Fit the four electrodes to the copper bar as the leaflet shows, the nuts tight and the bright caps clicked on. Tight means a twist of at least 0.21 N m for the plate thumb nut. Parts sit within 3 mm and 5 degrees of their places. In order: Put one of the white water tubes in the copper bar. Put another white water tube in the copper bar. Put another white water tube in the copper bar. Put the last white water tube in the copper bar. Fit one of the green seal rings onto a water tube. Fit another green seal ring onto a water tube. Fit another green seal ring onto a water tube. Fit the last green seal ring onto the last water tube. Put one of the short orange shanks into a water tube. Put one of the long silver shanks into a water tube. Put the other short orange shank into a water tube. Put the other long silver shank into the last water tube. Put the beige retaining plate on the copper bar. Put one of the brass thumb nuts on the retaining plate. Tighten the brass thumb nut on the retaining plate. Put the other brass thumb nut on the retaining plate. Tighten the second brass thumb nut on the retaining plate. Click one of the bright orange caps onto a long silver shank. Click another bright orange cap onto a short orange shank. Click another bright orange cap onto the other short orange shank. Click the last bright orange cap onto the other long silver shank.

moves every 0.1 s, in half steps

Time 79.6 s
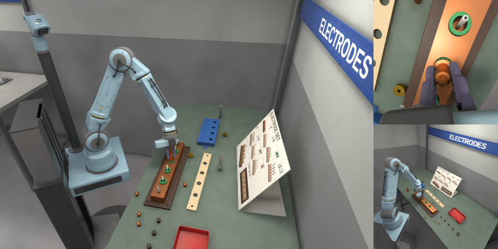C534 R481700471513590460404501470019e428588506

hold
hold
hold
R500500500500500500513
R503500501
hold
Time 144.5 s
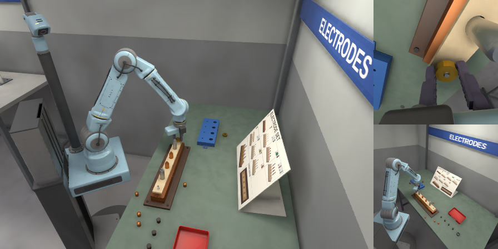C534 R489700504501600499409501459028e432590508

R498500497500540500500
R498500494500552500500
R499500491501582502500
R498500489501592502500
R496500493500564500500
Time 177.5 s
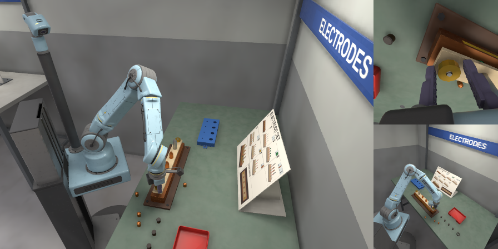C534 R468699418500600499452501588037e452601483

R514500510500392500500
R510500512500392500500
R507498514500390500500
R505498516500392500500
R504500517500394500500
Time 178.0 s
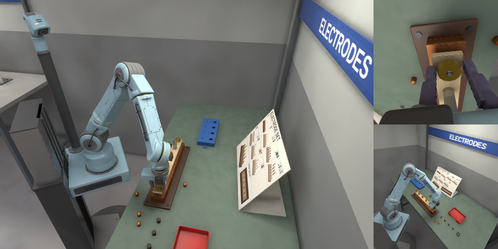C534 R471699422500600499400500502037e442594475

R498500516500394500500
R494500516500392500500
R491498515500392500500
R489500512500392500500
R487500509500392500500
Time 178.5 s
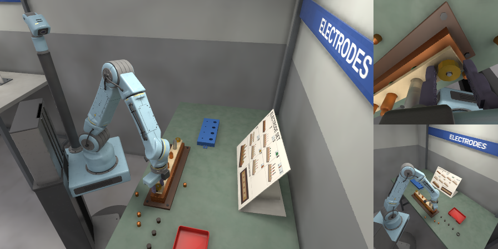C534 R469700426500600499447499415037e433589468

R486500507500394500500
R483500504500392500500
R484500501500392500500
R483500497500392500500
R484500494500392500500
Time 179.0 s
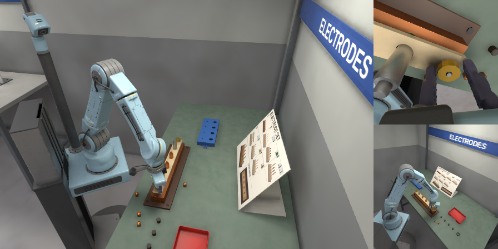C534 R465700426500600499536499407037e425587462

R486500490500390500500
R490500488500392500500
R493500486502392499500
R495500484502394499500
R499500484500394500500
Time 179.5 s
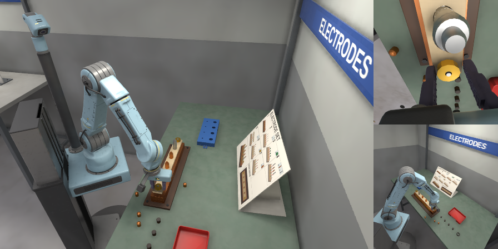C534 R462700422500600499600500495037e419587454

R503500486500404500500
R503500493500448500500
R501500497500484500500
hold
hold
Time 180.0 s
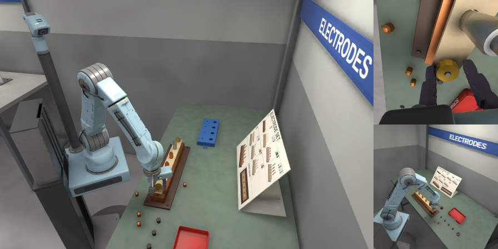C534 R463700421500600499596500529037e417587451

R503500501500504500462
R502500503500516500500
R500500507500552500500
R502500513500590500500
R503500515500608500500
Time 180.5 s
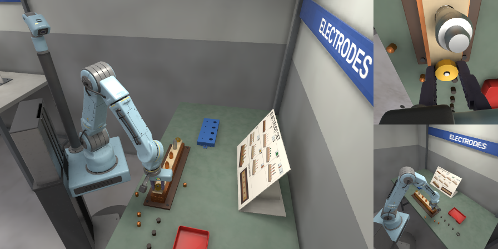C534 R463700422500600499598500481029e419587453

R507500514500612500500
R509500513500614500500
R512500511500612500500
R513500508500612500500e528502532
R516500506500616500500
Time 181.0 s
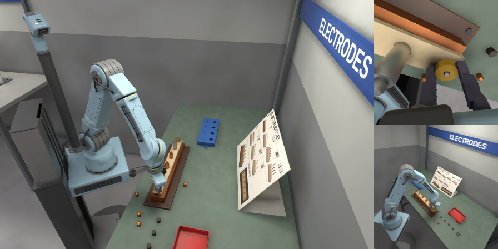C534 R465700425500600499529499404029e425587461

R516500502500616500500
R516500499500616500500
R517500496500616500500
R514500493500616500500
R512500490500616500500
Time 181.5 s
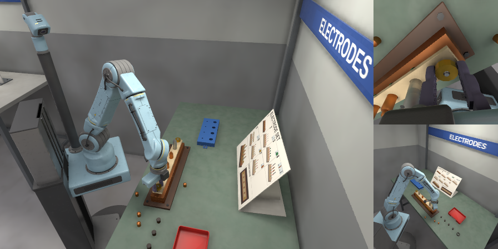C534 R468700425500600499436500423029e433589469

R510500486500616500500
R507500488500600500500
R504500488500582500500
R501500490500568500500
R501500490500564500500
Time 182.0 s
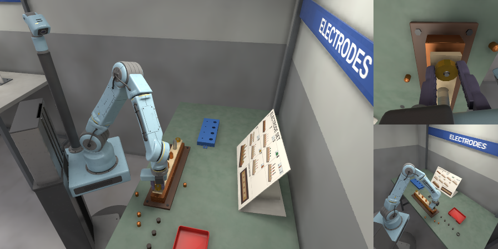C534 R470700422500600499400500501029e440593474

R500500493500550500500
R499500496500534500500
R499500496500524500500
R500500500500500500500
hold
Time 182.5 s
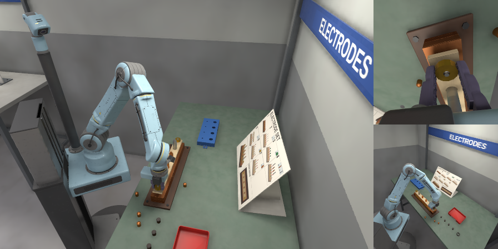C534 R470700421500600499404501528029e442594476

hold
hold
hold
R500500500500506500500
R498500494500546500500
R495502489500588500500
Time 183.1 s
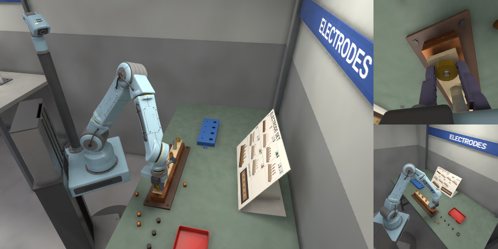C534 R469700420500600499412501548029e443595477

R492502488501606502500
R489502491501610502500
R487502492500606500500
R488502496500596500500
R491502497498578501500
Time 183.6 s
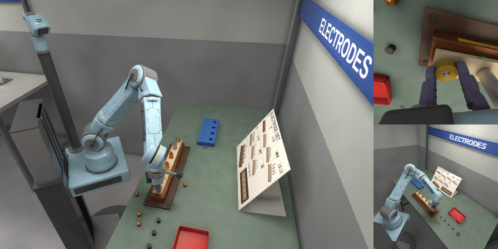C534 R467700418500600500480500598028e453602484

R492502498498560501500
R494502499500534500500
R499502498500512500500
hold
hold
R501502497500502500513
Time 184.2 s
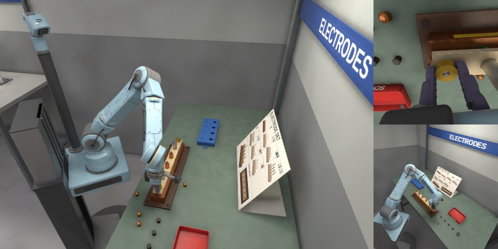C534 R466700418500600499507501600028e456604487

R499502496
hold
hold
hold
hold
hold
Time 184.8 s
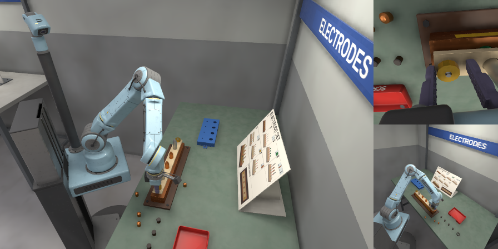C534 R466700418500600499508501600041e456605486

R499478498
R499452496
R499426496
R502412499
R500428500
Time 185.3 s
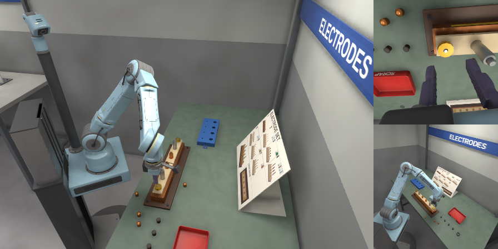C534 R466683417500600499508501600041e449598489

R500454500
R500480500
hold
R500500500
hold
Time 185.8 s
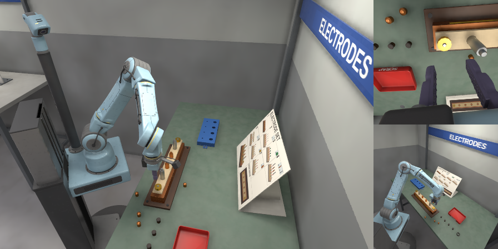C534 R466679417500600499508501600041e445596490

hold
B497496500
B492489500
B486480500
B481473500
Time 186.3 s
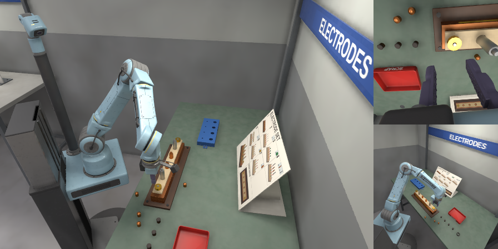C534 R464679410500600499508501600041e444596485

B476466500
B472460500
B467454500
B465451500
B463447501
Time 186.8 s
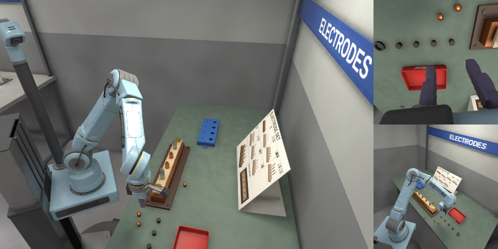C534 R457679381500600499508501600041e438596458

B462446501
B461444500
B461445500
B463448500
B465451500
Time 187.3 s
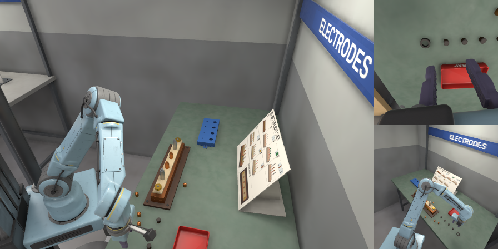C534 R449679346500600500508500600041e429596422

B468455500
B471458501
B474464501
B479470500
B485478500
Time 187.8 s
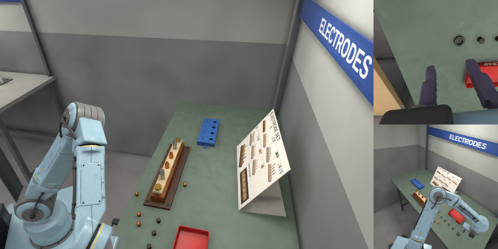C534 R444679322500600500507500600041e423596396

B489486500
hold
hold
hold
hold
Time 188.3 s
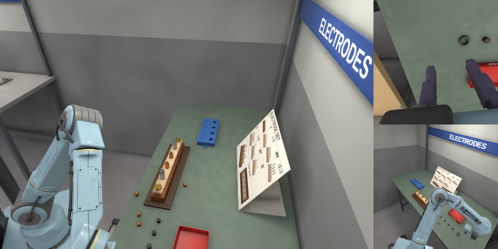C534 R443679319500600499507501600041e422596392

hold
hold
hold
R501500509500486500500
R503502527500468500487
R508514559500446500500
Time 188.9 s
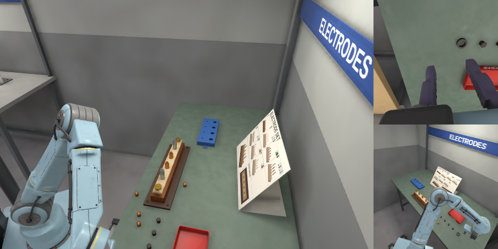C534 R443679322500600499496501600039e420594393

R511526589500428500500
R513534607500422500500
R513538611500424500500
R514542613500424500500
R513542611500426500500
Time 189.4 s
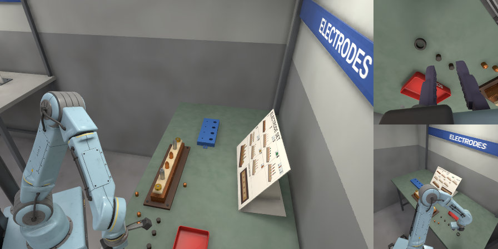C534 R446687346500600499437501578028e407588402

R513544611500426500500
R514546608500428500500
R512548605501428502500
R513552607501426502500
R511554596502430499500
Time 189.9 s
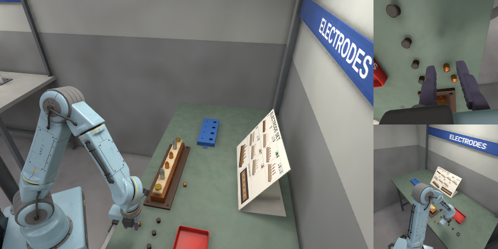C534 R450700376500600499402500518028e406589409

R511552582502434499500
R507540551500450500500
R504526524500470500500
R500514507502486499500
R499504503
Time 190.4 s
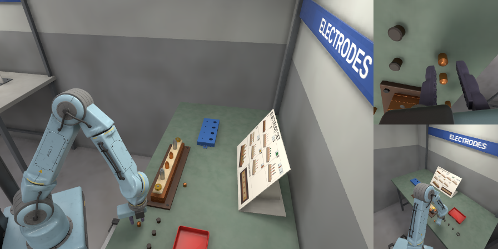C534 R452712392501600499404500471028e411592411

hold
hold
R500512500
R500524500
R497530499
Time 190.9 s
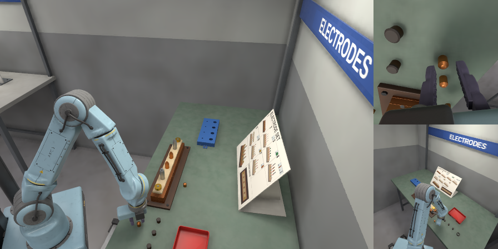C534 R452713392501600500404501471028e413593411

R496524498500500500472
R496514498
R497506499
hold
hold
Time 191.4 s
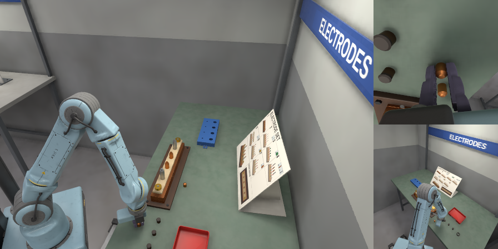C534 R451718392501600500404501471015e416595410

R500502500
hold
hold
hold
R503482508500492500500
R508458519500482500500
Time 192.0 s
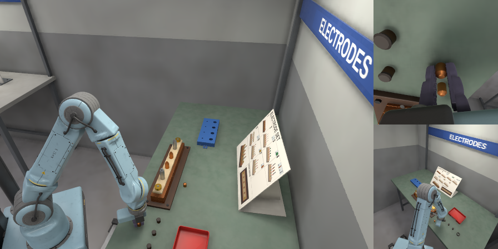C534 R451716392501600500405501469014e415594410

R521434546500466500500
R534420573500452500500
R541418591500446500500
R542422597500444500500
R547426603500442500500
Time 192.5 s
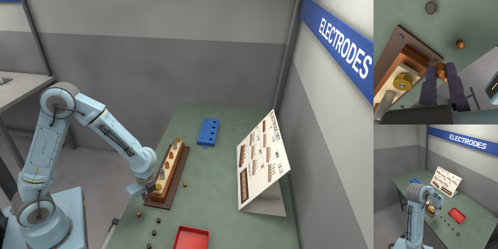C534 R459698409501600500423501436014e401588415

R547432603500442500500
R545442602500440500500
R542458592502442499500
R530482567502454499500
R518502538502470499500
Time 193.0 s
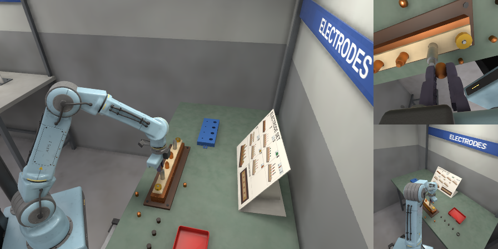C534 R471683437501600500470500404014e402590420

R507508514500486500500
R503504505
R500500500
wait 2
R498502501
R498506501498500501500
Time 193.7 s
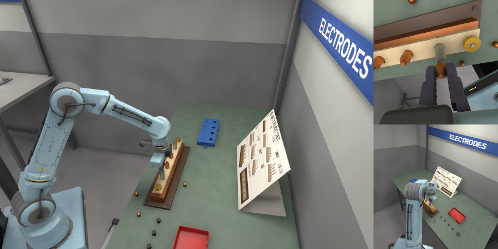C534 R472684439501600500476500403014e403591421

R497512499
R500514500
R500512500
R500512500
R500510500
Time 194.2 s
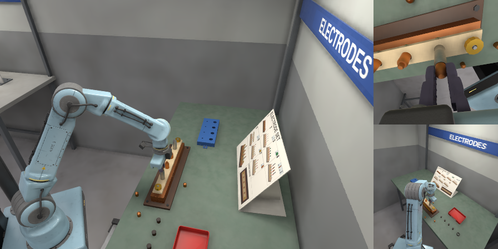C534 R472686439501600499476499403014e404592422

hold
R500504500
R500498500
R500496500
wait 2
R501498502500500500513
R502500503
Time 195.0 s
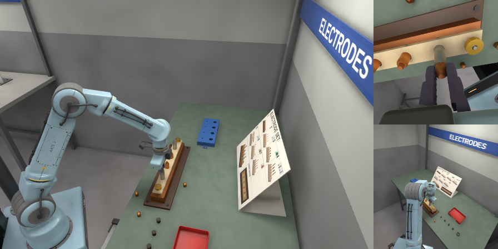C534 R472687439501600499476499403015e404592422

hold
hold
hold
hold
hold
R499480503
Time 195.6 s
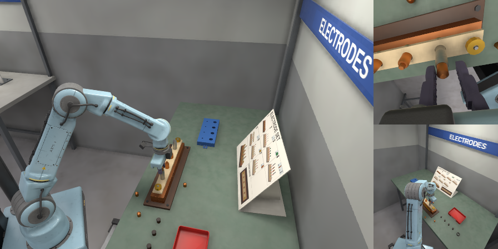C534 R472686439500600499476499403028e405592422

R497460499
R484444479
R469446456
R454486434
R447532423
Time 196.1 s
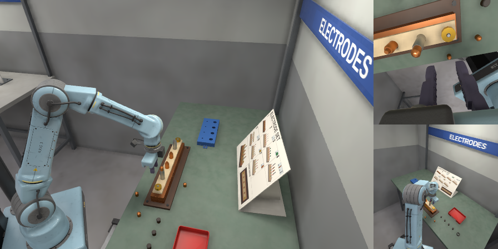C534 R464678428501600499476500403028e396585414

R448562424
R450574428
R453582433
R459584438
R464586449500500500500
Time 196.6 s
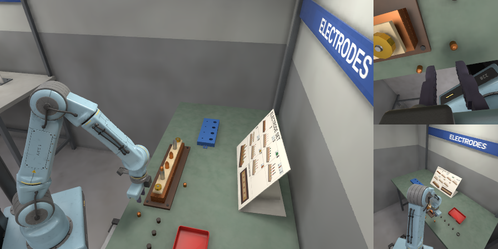C534 R451700410501600500476500403028e398585408

R472582461
R485560477
R492538488500500500500
R498518497
hold
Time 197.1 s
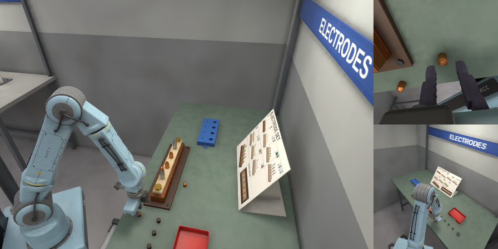C534 R448712405500600500477500403028e408589408

hold
hold
hold
R500512500
R500524500
R501528497
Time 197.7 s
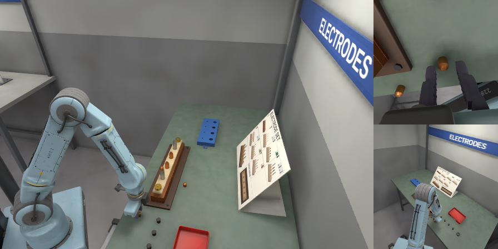C534 R448715405500600500477500403028e410591408

R498524497500500500472
R498516497
R499508496
hold
hold
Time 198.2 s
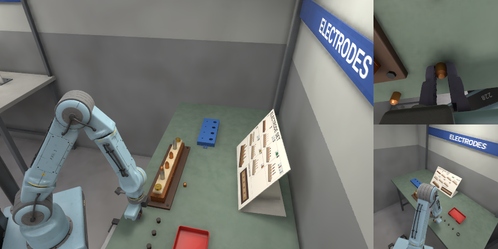C534 R448718404501600500477500403015e414593408

hold
hold
hold
R502480506
R507456514
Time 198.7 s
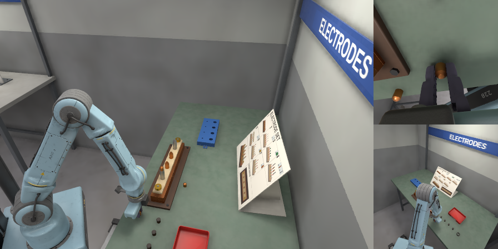C534 R448716405501600500477500403014e412592408

R519430536
R530414557
R535408568
R540408575
R543414577
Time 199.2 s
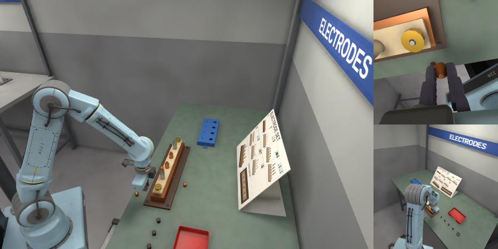C534 R457691422501600500477500403014e398586412

R546416585
R548424591e499510534
R551436596
R554462601
R553494599
